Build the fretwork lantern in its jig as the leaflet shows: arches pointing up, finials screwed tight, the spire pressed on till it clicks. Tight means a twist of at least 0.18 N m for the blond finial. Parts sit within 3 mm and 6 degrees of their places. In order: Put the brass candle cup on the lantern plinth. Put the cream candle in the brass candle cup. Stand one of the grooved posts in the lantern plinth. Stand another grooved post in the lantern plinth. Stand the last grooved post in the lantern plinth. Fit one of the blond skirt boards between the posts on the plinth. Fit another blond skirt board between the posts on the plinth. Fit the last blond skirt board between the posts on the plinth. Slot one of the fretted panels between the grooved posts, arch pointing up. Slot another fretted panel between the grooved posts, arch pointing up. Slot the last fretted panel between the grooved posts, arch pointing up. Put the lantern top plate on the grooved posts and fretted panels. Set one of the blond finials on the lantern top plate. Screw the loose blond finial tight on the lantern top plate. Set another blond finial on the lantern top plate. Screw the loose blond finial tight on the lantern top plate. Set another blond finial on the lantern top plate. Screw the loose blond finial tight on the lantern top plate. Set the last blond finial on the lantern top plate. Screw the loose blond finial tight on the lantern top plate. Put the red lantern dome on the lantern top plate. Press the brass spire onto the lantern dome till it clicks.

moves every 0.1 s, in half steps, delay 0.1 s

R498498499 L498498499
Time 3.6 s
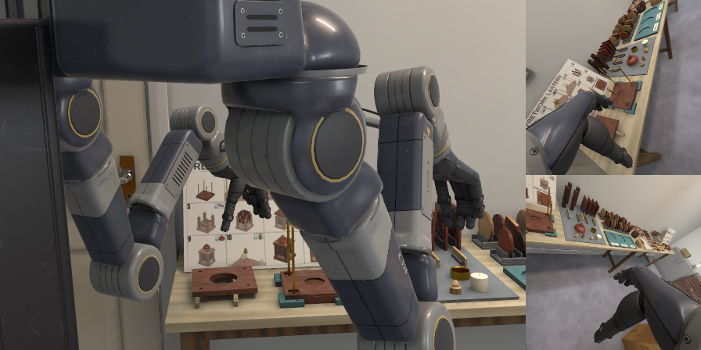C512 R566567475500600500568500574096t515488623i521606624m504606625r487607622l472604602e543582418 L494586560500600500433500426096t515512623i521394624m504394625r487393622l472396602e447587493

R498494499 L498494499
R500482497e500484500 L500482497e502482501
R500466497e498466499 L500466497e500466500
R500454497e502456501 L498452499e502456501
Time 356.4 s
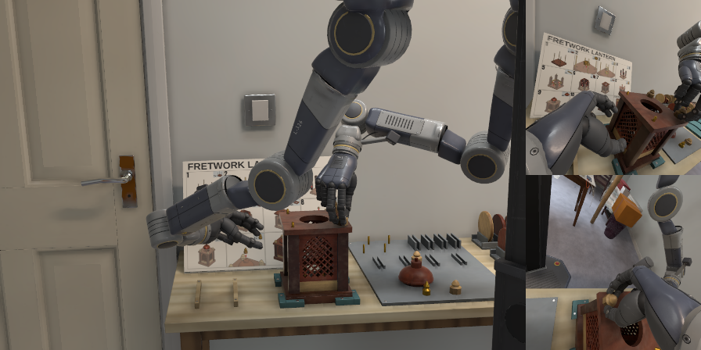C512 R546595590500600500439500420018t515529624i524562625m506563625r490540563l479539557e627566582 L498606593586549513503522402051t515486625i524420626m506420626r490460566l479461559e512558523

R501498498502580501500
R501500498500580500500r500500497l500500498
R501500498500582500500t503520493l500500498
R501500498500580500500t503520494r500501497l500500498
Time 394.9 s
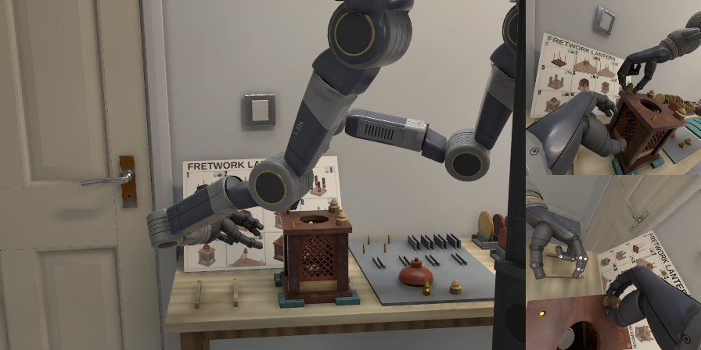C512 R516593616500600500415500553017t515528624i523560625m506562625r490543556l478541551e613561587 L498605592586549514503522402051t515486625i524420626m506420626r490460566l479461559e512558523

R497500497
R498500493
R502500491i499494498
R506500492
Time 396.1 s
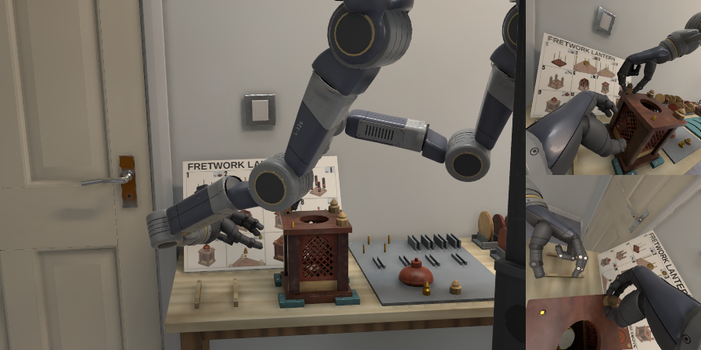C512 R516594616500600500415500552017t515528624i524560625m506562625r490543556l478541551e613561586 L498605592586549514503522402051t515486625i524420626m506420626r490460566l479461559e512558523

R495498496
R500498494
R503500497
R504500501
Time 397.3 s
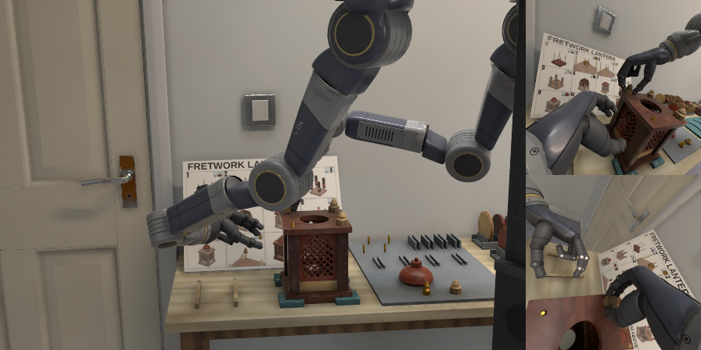C512 R516594616500600500415500553017t515528624i524559625m506562625r490543556l478541551e614561586 L498606592586549514503522402051t515486625i524420626m506420626r490460566l479461559e512558523

R503498500500502500500i499496499
R503498500500512500500t501515496
R503498500500522500500
R506498500500526500500
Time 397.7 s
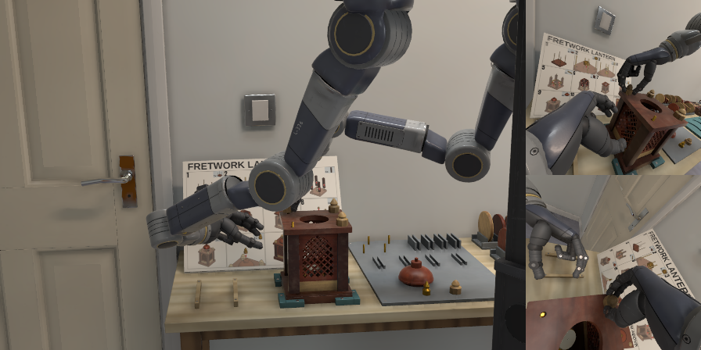C512 R516594616500600500418500558018t515528624i523560625m506562626r490543556l478541551e613561585 L498606592586549513503522402051t515486625i524420626m506420626r490460566l479461559e512558523

R506500500500532500500
R506500500500550500500
R504500498500570500500
R504500498500580500500t499515496i499493498m500491496
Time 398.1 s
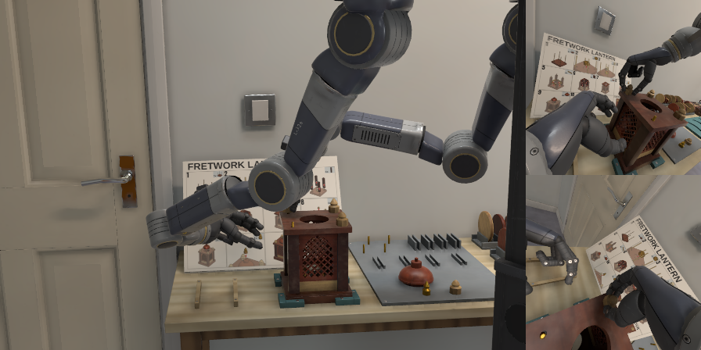C512 R517594616500600500441500581018t516529624i524561625m506563626r490543556l478541551e608561583 L498606592586549513503522402051t515486625i524420626m506420626r490460566l479461559e512558523

R503498500500582500500t499517495i499492497m500489495
R503498500500582500500t499519494i498491497m500488495
R503498497500582500500t500517495i498493498m500489496
R504496498500584500500t500515495i499495498m500491496
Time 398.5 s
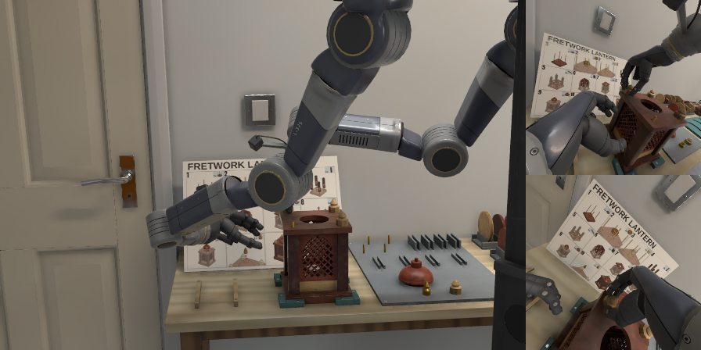C512 R516595616500600500498500600017t515529624i524560625m506563626r490543556l478541551e594554580 L498606592586549513503522402051t515486625i524420626m506420626r490460566l479461559e512558523

R504496498500582500500t501517495i499493498m499489496
R504496498500570500500t501519494i499492498m499488495
R503496497500556500500t501520493i498492497
R504496495499532502500
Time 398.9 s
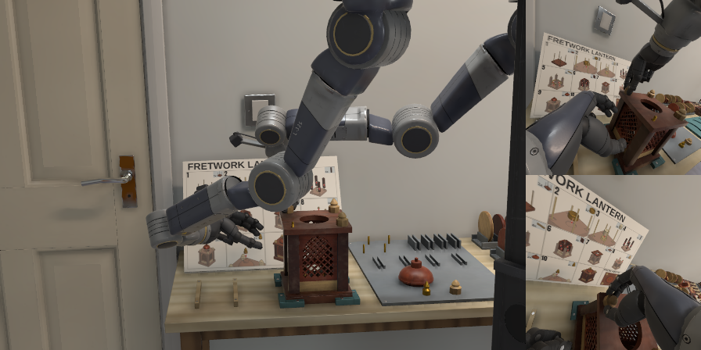C512 R517595616500600501552499585017t515529624i524560625m506563626r490543556l478541551e579541577 L498606593586549513503522402051t515486625i524420626m506420626r490460566l479461559e512558523

R505496497499510502500m500487494
hold
R506496500
hold
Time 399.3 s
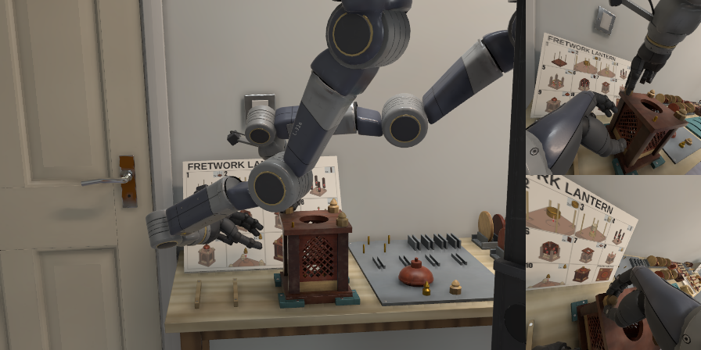C512 R517595616500600500560500580017t515529624i523560625m507563625r490543556l478541551e578540577 L498606593586549513503522402051t515486625i524420626m506420626r490460566l479461559e512558523

R504498498500500500500
hold
hold
hold
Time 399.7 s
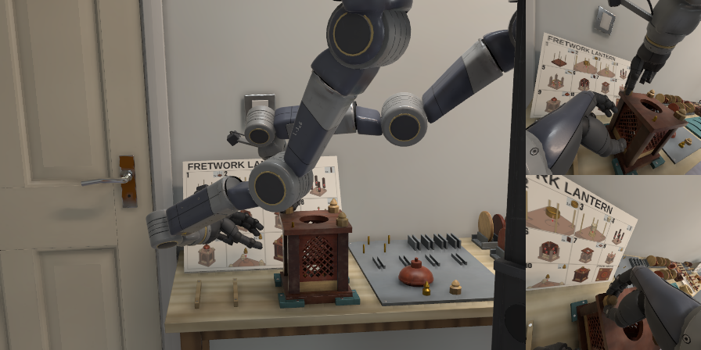C512 R517595616500600500561499580017t515529624i523560625m507563625r490543556l478541551e577540577 L498606592586549513503522402051t515486625i524420626m506420626r490460566l479461559e512558523

Rt501517495i499493498m499490496
R504498501499494502500t500507498i500497499m499496498
R504498501499476502500t500499500i500501500m500501500
R504498501500454500500t500498500i500502500m500502500
R504498501500426500500t499497500i499503500m501503500
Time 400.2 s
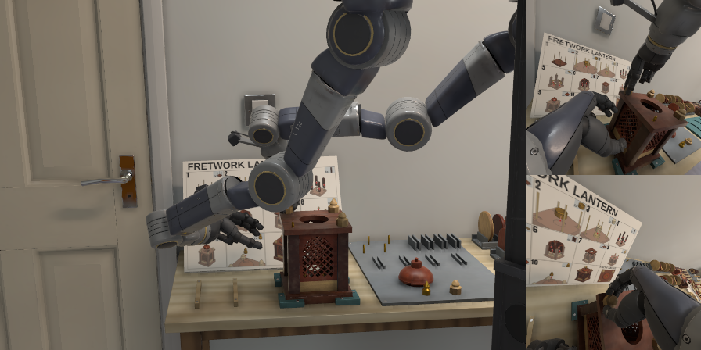C512 R517594616500600500546500589021t516527624i524562625m507564625r490543556l478541551e582545578 L498606592586549514503522402051t515486625i524420626m506420626r490460566l479461559e512558523

R506500500500404500500t499497500i500504500m500504500
R506500500500394500500t499495500i500508500m500507500r500498503l500500502
R504498498499392502500r500497504l500499503
R501498498499392502500t500499500i500505500r500498506l501498506
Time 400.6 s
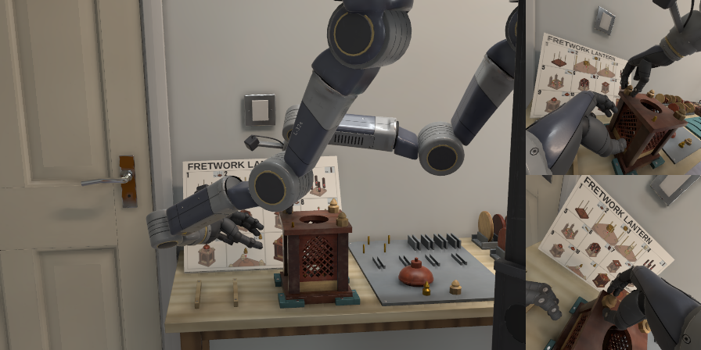C512 R517595616501600499472501596033t515522624i524569625m507571625r490541559l478541553e602559581 L498606592586549514503522402051t515486625i524420626m506420626r490460566l479461559e512558523

R501500498500392503500m499501500
R500498500500394503500l500500503e554512522
R502498501500398503500r500500502l500500502
R503498503499398502500r500500502
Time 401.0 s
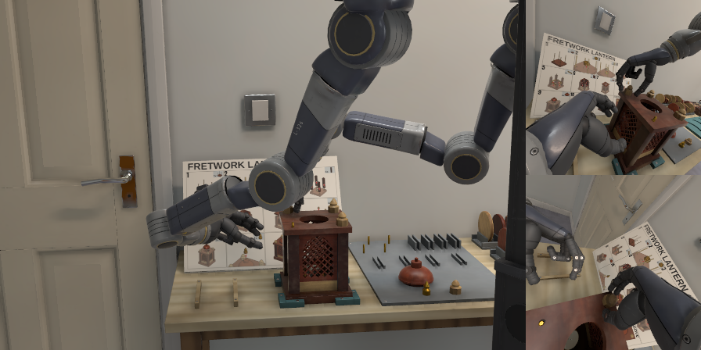C512 R517595616501600500412500547034t515522624i524571625m506572625r490540563l478540557e614562585 L498606592586549514503522402051t515486625i524420626m506420626r490460566l479461559e512558523

R503498500499398502500r500500502
R503498500499396502500r500500502l500500501
R503498500499394502500
R502496501497394500500l501500501
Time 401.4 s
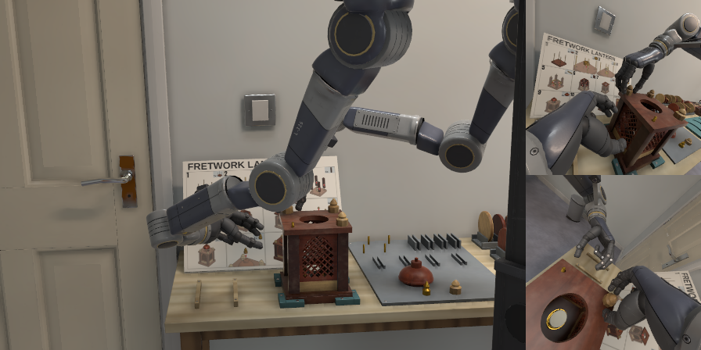C512 R517595616500600501404501471034t515522624i524571625m506572625r490540566l478539559e611555596 L498606592586549514503522402051t515486625i524420626m506420626r490460566l479461559e512558523

R500498500498396499500
R501496498499412502500
R501494498499434502500
R503494497499460502500
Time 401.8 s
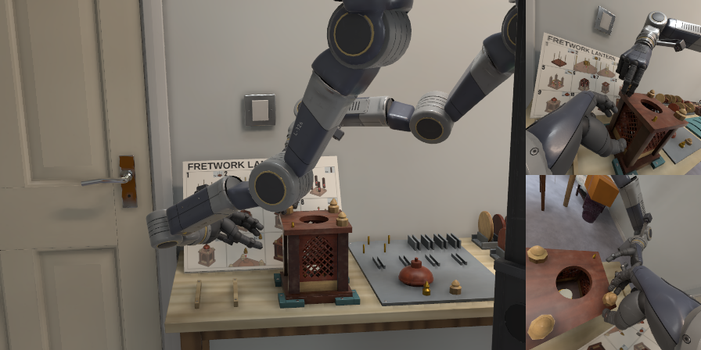C512 R517595617500600501441501419034t515522624i524571625m506572625r490540566l479539559e596539603 L498606593586549513503522402051t515486625i524420626m506420626r490460566l479461559e512558523

hold
R505498497498496499500
hold
hold
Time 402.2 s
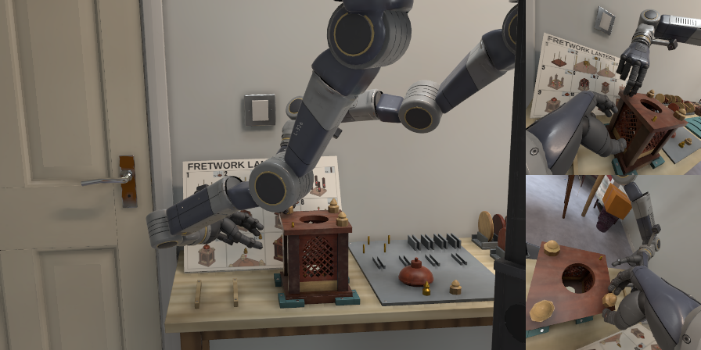C512 R517594616500600500448500415034t515522624i524571625m506572625r490540566l479539559e593536603 L498606592586549513503522402051t515486625i524420626m506420626r490460566l479461559e512558523

Rt500501500i500499500m500498500
R504498498502502501500t500504500i500496500m500495500
R504498498t500504500m500495500
Rt500504500i500496500m500495500
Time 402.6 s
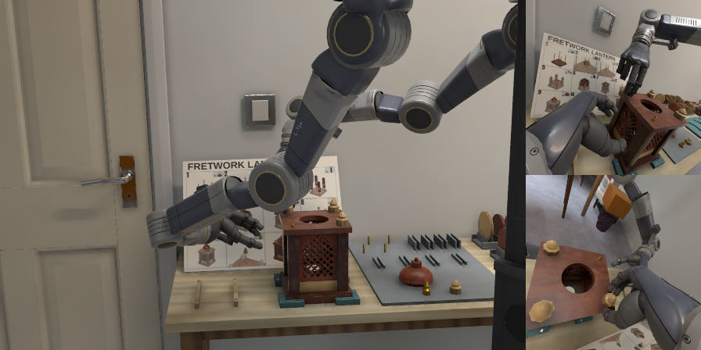C512 R517594616500600500447500415027t515525624i524568625m506568626r490540566l479539559e594537603 L498606592586549513503522402051t515486625i524420626m506420626r490460566l479461559e512558523

Rt500504500i500496500m500495500
R503498500500504500500i500496500m500495500
R503498500500524500500t500503500i500495500m500499499
R503498500500548500500t500503499i500498499m500497498
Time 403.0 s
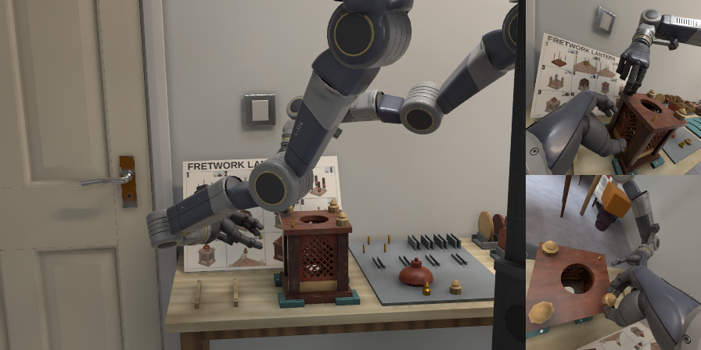C512 R517594616500600500441500419021t515528624i524565626m506564626r490540566l479539559e596539603 L498606592586549514503522402051t515486625i524420626m506420626r490460566l479461559e512558523

R504498498500566500500t501511497i499495498m500494497r500500498l500500498
R504498498500576500500t501514496i498494498m500493498r500500497
R504498498500582500500t502513496i498493498r500500497l500500497
R504498498500582500500t502515496i498492498m500493498r500500497
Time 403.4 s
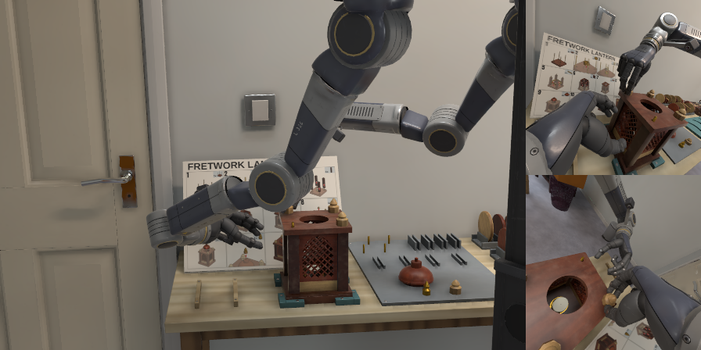C512 R517594616501600500408501462018t515530624i524565625m506563625r490540563l479540557e609553598 L498606593586549513503522402051t515486625i524420626m506420626r490460566l479461559e512558523

R501498498500582500500t503516495i498491497m500492497r500500497l501501498
R501498498500582500500t503518494i498490497m500491496r500500497l501501498
R501498498500582500500r500500497l500501498
R501498498500584500500l500500498
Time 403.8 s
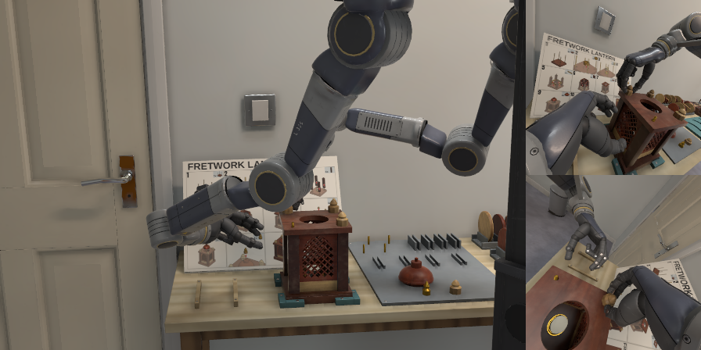C512 R517594616500600500403500522018t515530624i524564625m506562625r490540560l479541554e614560588 L498606592586549513503522402051t515486625i524420626m506420626r490460566l479461559e512558523

R501500498500584500500r500501497l500500498
R501500498500582500500
R501500498501582498500t503519494m499492497l500501498e467492490
R500498500501582498500
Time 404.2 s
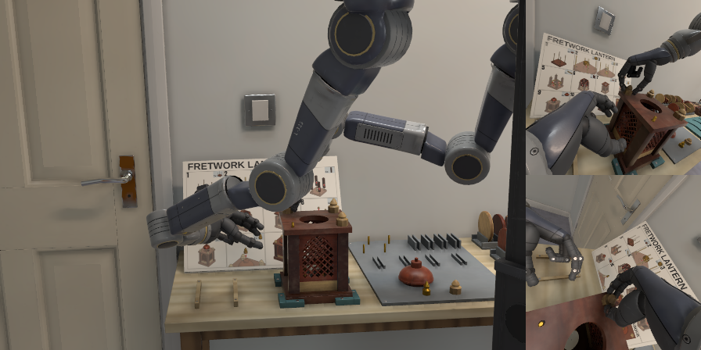C512 R517594616500600499434500575018t515530624i523564625m506562625r490541557l478541552e611562583 L498605592586549513503522402051t515486625i524420626m506420626r490460566l479461559e512558523

R500498500501582498500r500501499
R500500500500584500500
R502498501500584500500
R502498501500584497500m500494497r499501499
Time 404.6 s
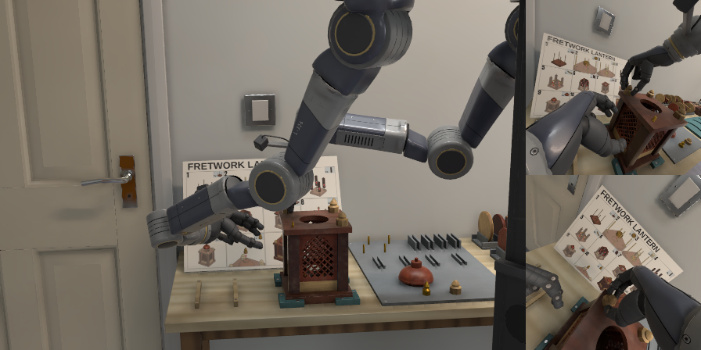C512 R517594616499600500490500599018t514530624i523564625m505561625r490542556l478541551e598557581 L498605592586549514503522402051t515486625i524420626m506420626r490460566l479461559e512558523

R502498501500584497500
R502498501498580499500
R503498500498572499500
R504498498500560497500
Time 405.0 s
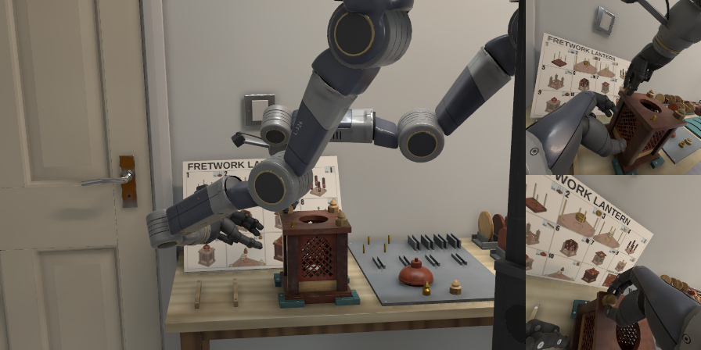C512 R517594616499600500546500589018t513530624i523564625m505562624r490542556l478542551e582545578 L498605592586549514503522402051t515486625i524420626m506420626r490460566l479461559e512558523

R504498498500536497500
hold
hold
hold
